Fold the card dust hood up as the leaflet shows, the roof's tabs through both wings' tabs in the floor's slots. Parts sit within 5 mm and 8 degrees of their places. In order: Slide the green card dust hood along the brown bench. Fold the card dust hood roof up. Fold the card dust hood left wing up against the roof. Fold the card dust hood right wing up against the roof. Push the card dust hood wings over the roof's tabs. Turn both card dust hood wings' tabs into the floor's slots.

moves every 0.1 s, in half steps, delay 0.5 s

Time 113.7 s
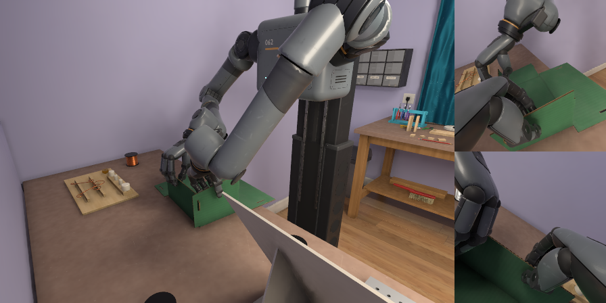C519 R459586433492597476425478438000t517538623i524553624m506551624r487550619e480536550 L489584413528594520558500419016t517470624i525438625m506437624r486439621e546478365

Lt500497500i500504500m500505500r500505500
Lt500497500i500505500m500505500
Lt500502500i500505500m500505500r500501500
Lt500493498i500504498m500501499r500502499
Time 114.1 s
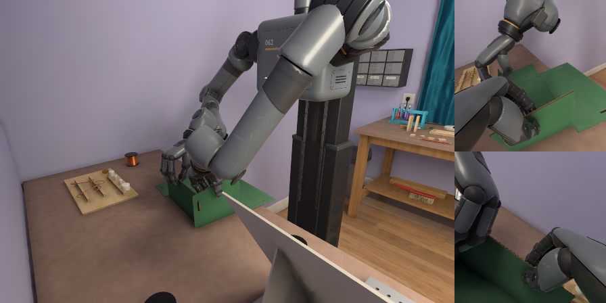C519 R459586433492597476425478438000t517538623i524553624m506551624r487550619e480536550 L489584413528594520558500419008t517466623i525441624m506440624r486442621e546478365

Lt502479492i499510495m500504497r500504498
Lt504466483i499515491m500507495r500505498
Rt502514495r500498499 Lt505467482i499516491m500508495r500505498
Lt505467483i499517492m500509496r500506498
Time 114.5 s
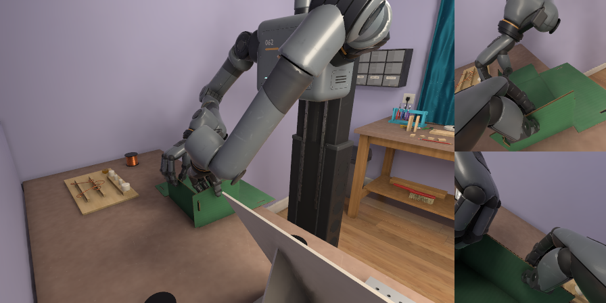C519 R459586433492597476425478438000t517538623i524553624m506551624r487550619e480536550 L489584413528594520558500419001t517464623i524446625m506446625r487446622e546478365

hold
hold
Li499518491r501507497
hold
hold
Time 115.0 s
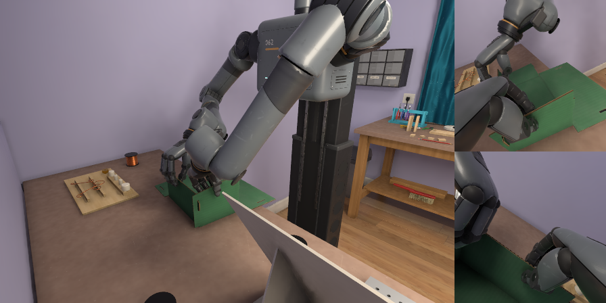C519 R459586433492597476425478438000t517538623i524553624m506551624r487550619e480536550 L489584413528594520558500419000t516461622i524448623m506447623r487447621e546478364

Rt501507498i500495499m500497499r500499499
Rt500499500i500499500m500499500r500499500
Ri500501500m500501500r500501500
Rt500498500i500502500m500502500r500502500
Rt500498500m500503500r500503500
Rt500497500i500503500m500503500r500503500
Rt500492500i501509500m500511500r499510501
Rt500489500i501514499m500513499r499510501
Rt500492500i501511500m500512500r499511501
Rt500495500r499509501
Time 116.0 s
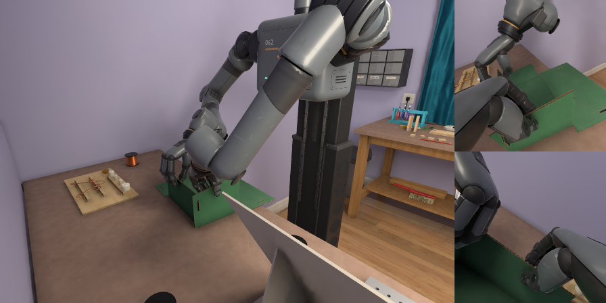C519 R459586433492597476425478438002t517536623i524555625m506553625r487552619e480536550 L489584413528594520558500418000t516461622i524448624m506447624r487447621e546478364

Lt506468483
hold
hold
hold
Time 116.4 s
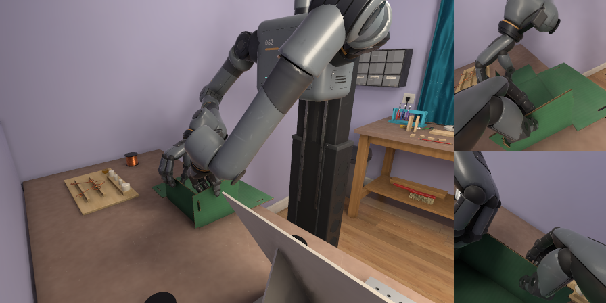C519 R459586433492597476425478438022t517527623i525566624m506565624r486562620e481536550 L489584413528594520558500419000t516461622i524448624m506447624r487448621e546478365

hold
R500488500t500499500i500501500m500502500r500501500
R503476501t500498500i500502500m500503500r500502500
R505468502m500502500r500502500
R506466504t500497500i500503500m500502500r500503500e486490503
R504468503i500502500
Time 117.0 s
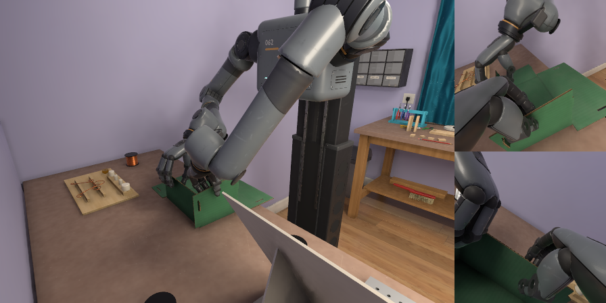C519 R459586433492597476425478438028t517524623i526569624m506569625r485569621e481536550 L489584413528594520558500419000t517461622i524448624m506447624r487448621e546478365

R502470504t500497500i500502500m500502500r500502500
R500476504500494500500
R499482507498488501500i500502500m500502500r500502500
R497484513496484505500
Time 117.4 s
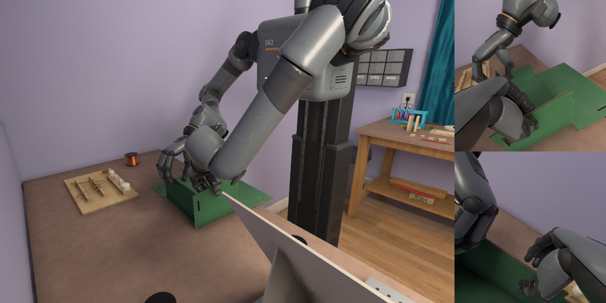C519 R459582433492597476425478438032t517523623i526571624m506571625r485571621e480535550 L489584413528594520558500419000t517461622i524448624m506447624r487448621e546478364

R496484518496482505500t500498500i500502500m500502500r500502500
R492484524496480505500
R490488530496480505500t500497500i500502500m500502500r500502500
R488490533496478505500m500502500
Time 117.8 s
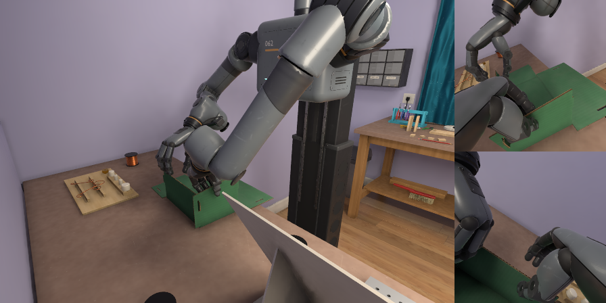C519 R460575434492597476426478437037t517520623i526573625m506573625r485573621e477533552 L489584413528594520558500419000t517461622i524448624m506448624r487448621e546478364

R487490536496478505500t500497500i500502500m500503500r500503500
R484490539494478505500m500502500
R483490542494478505500t500498500i500502500m500502500r500503500
R484492544496478505500i500502500
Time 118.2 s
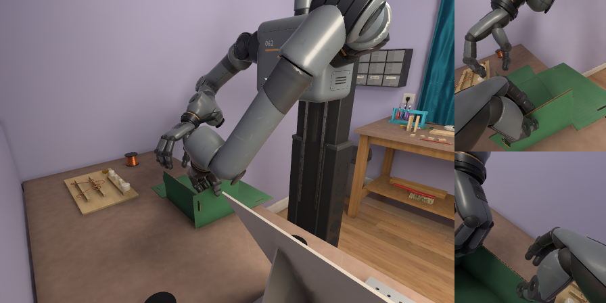C519 R459572437493596472435474428040t517518623i526575625m506575625r485576621e476525558 L489584413528594520558500419000t517461622i524448624m506448624r487448621e546478364

R485496541496476505500t500498500i500503500m500502500r500502500
R485500541496476505500 L501498502498500501500
R487500540493476504500t500497500i500502500m500502500r500502500 L503494501499500503500
R490502537493478504500i500502500m500502500 L505492502498500505500
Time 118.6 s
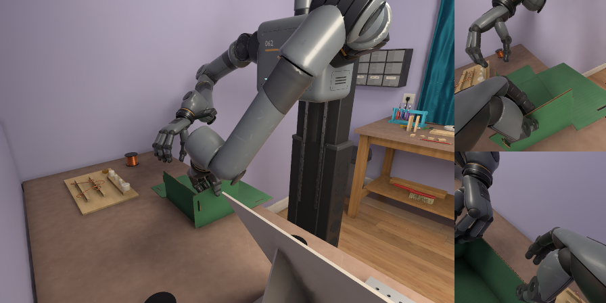C519 R456570445494594467449469420046t517515623i526577625m506578625r485578621e477513567 L489584413528594520558500419000t517461622i524448624m506448624r487448621e546478364

R491504536493478504500i500502500m500502500r500502500 L506492504498500505500
R492504533492478502500t500498500i500502500m500502500r500502500 L506490504498500505500
R491506531491476500500t500498500i500502500m500502500r500502500 L506490504499500507500
R490508530492476502500t500497500i500502500m500502500r500502500 L505490504497500508500
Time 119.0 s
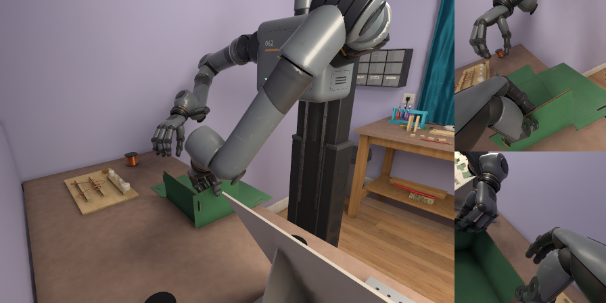C519 R452568454496593463465464413050t517514623i527580625m506580625r484580621e480503574 L489584414528594520558500419000t517461622i524448624m506448624r487448621e546478364

R493510530492478502500m500502500r500502500 L506490504497500508500t507468483r500506497
R493512530492480502500t500498500i500502500m500503500r500502500 L507488505498500510500
R493514530494480501500i500502500m500502500r500502500e497514495 L507488505498500510500
R492518529494478501500t500498500i500503500m500502500r500502500e494516492 L507490505498500510500
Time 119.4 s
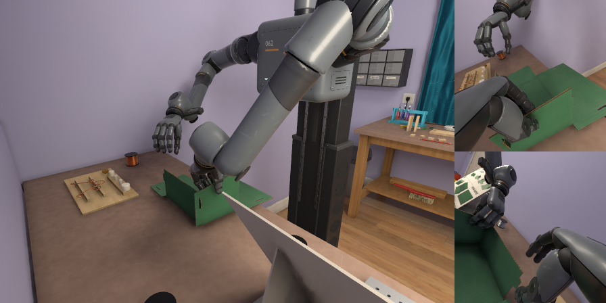C519 R451569461501591458481459411054t517511623i527582625m506582625r484583621e484500577 L490582414524595519558501418000t517461622i524448624m506448624r487449621e548477363

R491520527493478499500i500502500 L509490504498498510500
R491522527493480499500t500497500i500502500m500502500r500502500 L512490505497498508500
R493522526494482501500 L510490506497500508500
R494522523494482501500t500497500i500502500m500502500r500502500 L510490506498500510500
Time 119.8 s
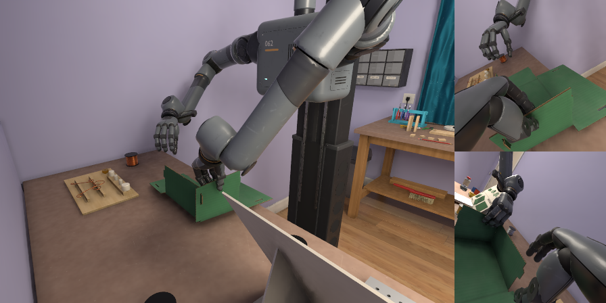C519 R449570467507588453494453412058t517509623i527584625m506584625r484585621e484500578 L491580415519597517558503418000t517461622i524448624m506448624r487449621e552475361

R496522522494482501500m500502500r500502500 L508490507498500510500
R497522520495484503500i500502500m500502500r500502500 L506490504497498508500
R494520519495484503500t500499500m500502500r500502500 L506492504499498507500
R496520518496486500500t500498500i500502500r500502500 L506494504499500507500
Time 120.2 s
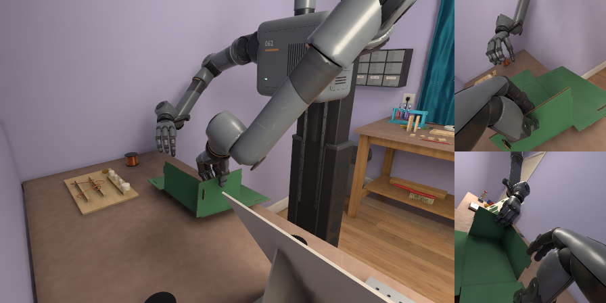C519 R447575474515585450510448415063t517507623i527587625m506587625r484587621e483504576 L493578416512598516558506419000t518461622i524447624m506448624r487449620e557474359

R495518516496488500500m500502500 L507496505498500505500
R496518513496488500500 L506496504498500505500
R496516513496488502500r500501500 L504496503500500504500
hold
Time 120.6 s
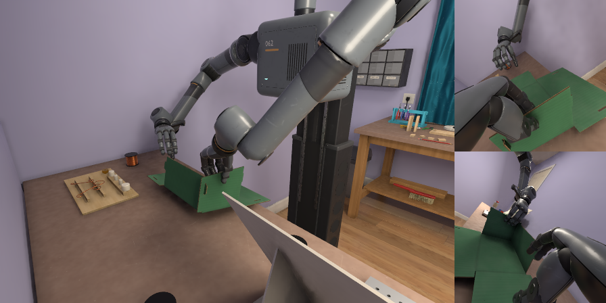C519 R446579479520583448521444420068t516504623i527589625m506589625r484589621e481509573 L494576417505599514558509419000t518461622i524447624m506448624r487449620e561474358

R499502503500498500500 L501498502t505469484
hold
hold
R497502499499498498500
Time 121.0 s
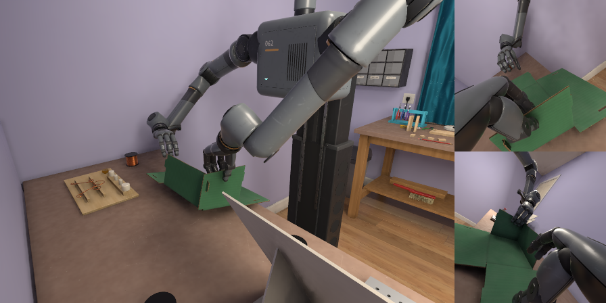C519 R445584482525581447529441425071t516503623i528591625m506591625r483591621e479513570 L495575418501599513558510419000t518461622i524447624m506448624r487450620e564474357

R493502499
R492504497499496498500
R489504497497494499500
R488506495496494497500
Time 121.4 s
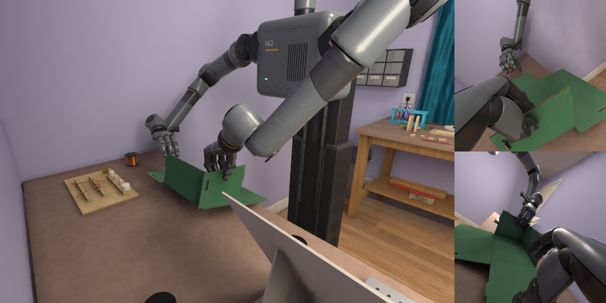C519 R445585483526580447532441426072t516502623i528591625m506591625r483591621e479514569 L495574418500599513557511419000t518461622i524447624m506448624r487450620e565474356

R488508495496494497500
R488508495496492497500
R490508494496492497500
R489510492497492495500
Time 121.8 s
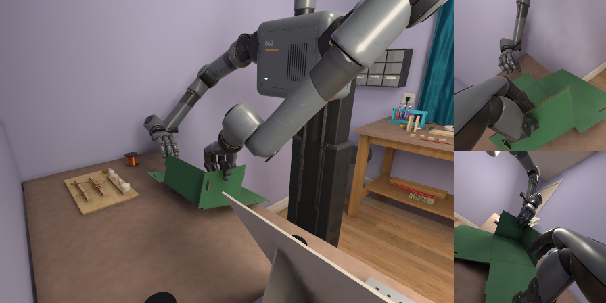C519 R444585483528580447532440427072t516502623i528591625m506591625r483591621e478515567 L495574418500599513557511419000t518461622i524447624m506448624r487450620e565474356

R489510492495492496500
R489510492496492497500
R491512491496492497500t500501500i500499500m500499500r500499500
R492512488
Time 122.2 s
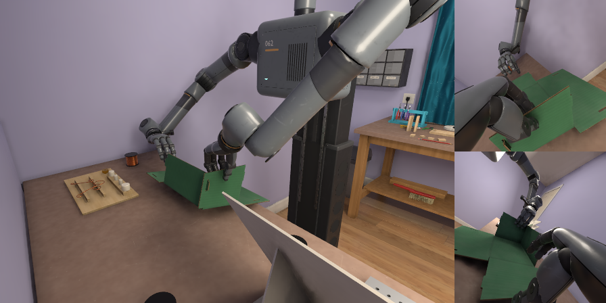C519 R442587482532578446535437431072t516502623i528591625m506591625r483591621e475519562 L495574418500599513557511419000t518461622i524447624m506448624r487450620e565474356

R492512488499496498500t500502500i500498500m500498500r500498500
R493514490m500498500r500498500
R495516487t500503500i500498500m500497500r500497500
R497516486t500505500i500498500m500499500
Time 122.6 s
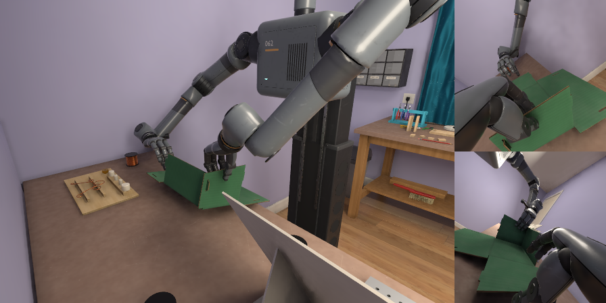C519 R440589480538575446537434435072t516502623i528591625m506591625r483591621e472523555 L495574418500599513557511419000t518461622i524447624m506448624r487450620e565474356

R500514487t501509500i500495500m500498500r500498500
R504510487t500502500i500499500m500499500
R506508486i500499500m500498500r500498500
R506506486m500498500
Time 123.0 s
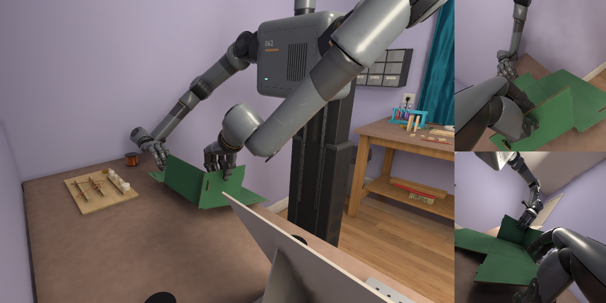C519 R438592478541574446538432437069t516504623i527589625m506590625r484590621e470527549 L495574418500599513557511419000t518461622i524447624m506448624r487450620e565474356

R504506487i500499500m500498500
R504504487r500499500
R505502488
hold
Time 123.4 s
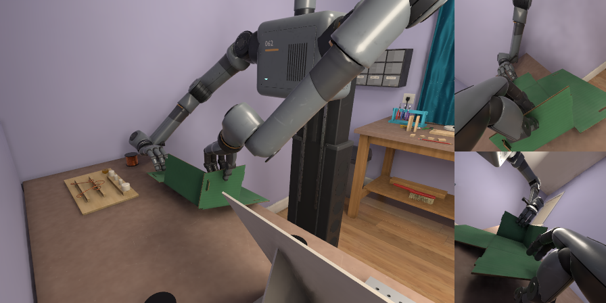C519 R438595475541574446538432437059t517510623i527585625m506588625r484587621e470529545 L495574418500599513557511419000t518461622i524447624m506448624r487450620e565474356

R502500499
R500500500 Lt504469484r500504498
hold
Rt500501500 L499500498
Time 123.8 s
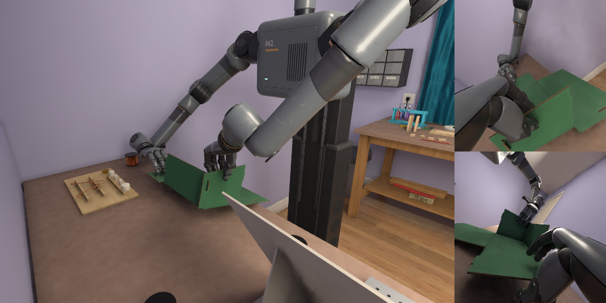C519 R439596472541574446538433437061t517508623i527586625m506586625r484586621e470530544 L495574418500599513557511419000t518461622i524447624m506448624r487450620e565474356

R503500501 L498502496499498498500
R503500501501500502500i500499500r500499500 L498504496498498496500
R504500503504500503500m500499500 L495506496500498496500
R502498504t500501500m500499500r500499500 L494508496501498493500
R503496501503498501500i500499500m500498500r500499500 L493508495500498491500
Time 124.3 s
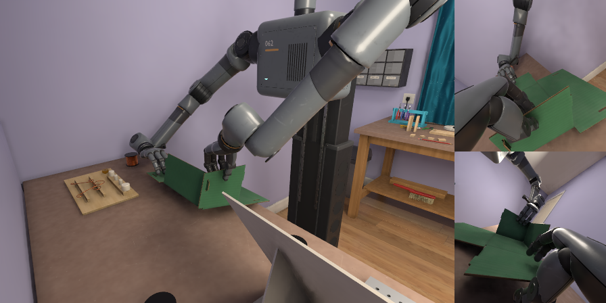C519 R439596471541574446538433437060t517508623i527585625m506586625r484585621e470530544 L495574418500599513557511419000t517461622i524447624m506448624r487450620e565474356

R502496499504498503500m500499500r500499500 L492508493500498491500
R502496499t500501500i500499500m500499500r500499500 L491510491500498491500
R504494498504500503500r500498500 L491512491501498488500
R505494497504498503500t500505500i500497500m500499500r501494500 L491514491500498487500
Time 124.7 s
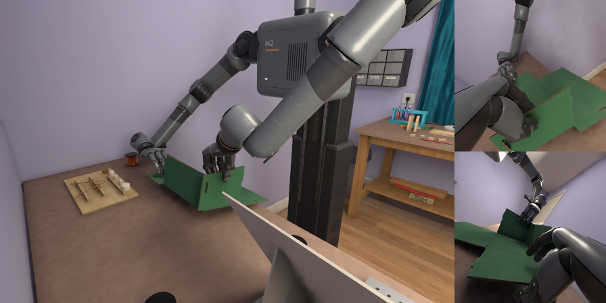C519 R440596471540575447539434436059t517509623i527585625m506585625r484585621e470530545 L495576418503599513559509420000t517461622i524447624m506448624r487449620e564474357

R505494497505498504500t501509500i500495500m500498500 L490514489500496487500
R505496497505498504500t501514499i499493499m500496499 L490514489501496488500
R506496495504498503500t501509500i500496500m500497500 L491516491501496488500
R507496492504498503500t500497500i500502500m500499500r500502500 L491518491500496487500
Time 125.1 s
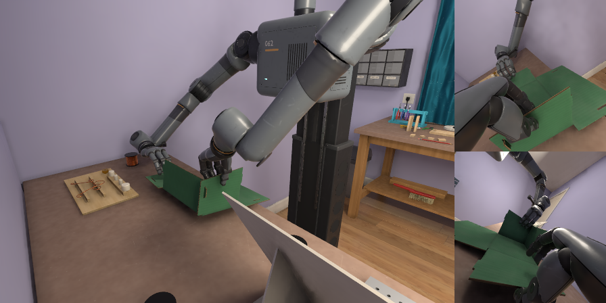C519 R440595471539577449541436435058t517509623i527584625m506584625r484584621e470528546 L493578416510599514560505420000t517461622i524447624m506448624r487449620e559473358

R506494490504498503500i500502501m500499501r500502500 L489516492500498487500
R504496491504500503500t500494500i500502500m500499500 L489514492500498487500
R504496491505500504500t500498501i500499500r500499500 L491514491498496487500
R506490490505498504500r500499500 L493508495498496492500
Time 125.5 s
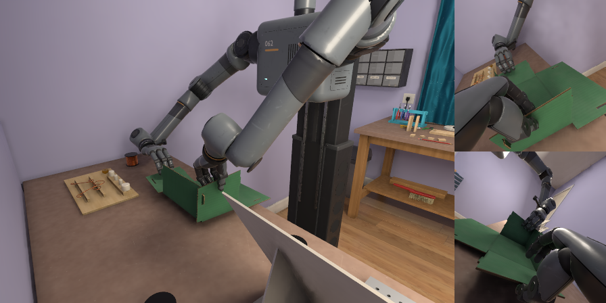C519 R441595471538579452544439433044t517518623i526578624m506581624r485578621e470526549 L491581414519597515562500422000t517461622i524448624m506448624r487448621e553473361

R509486491504498503500i500500501r500498500 L496504497
R507486492504498503500t501507500i500498500m500499500r500495500
R507486492504500503500t501514498i500495499m500497499 L501504497
R506486490504500503500t501519497i499491498m500495499
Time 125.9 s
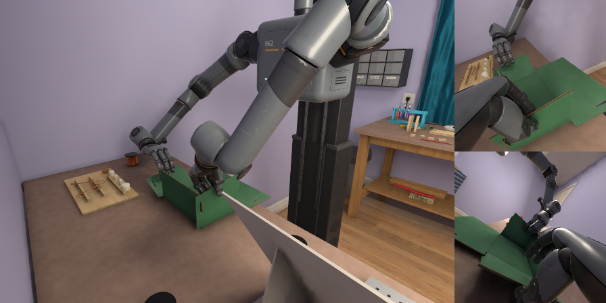C519 R442594469536582455545442432051t516512623i527580625m506580625r484580621e469525549 L490584412528594516563494423000t517461623i524448624m506448624r487448621e547475364

R505490493504498503500t501515498
R504490491504498503500t500496501i500503501m500501501r500503500
R506490490t500490502m500502501r500503500
R505492493503500501500t500489502r500502500
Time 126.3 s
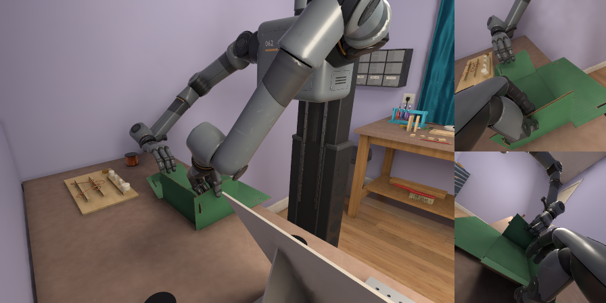C519 R444591468535584458548446431049t516512624i526578625m506579625r485576621e469523551 L489584412530594516564493423000t517462623i524448624m506448624r487448621e545475365

R504494495t500494500
hold
Rt501500500
hold
